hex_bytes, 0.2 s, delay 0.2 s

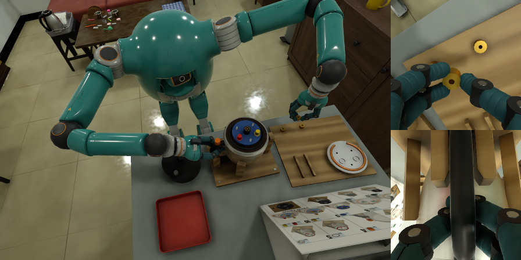R 15 654 323, 83 54 15, -18 0 98, 0, tips 0 13 137, 12 -1 141, -12 -4 141. L 337 685 465, -5 100 4, 92 6 -38, 8, tips 0 12 145, 12 -14 146, -12 -13 146. Base. Camera 784, -9 84 53, 99 11 0

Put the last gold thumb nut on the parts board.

800800800800800800FFF8008008008008008008008008008048148FB800800800FFF800800800800800800800800800800800800
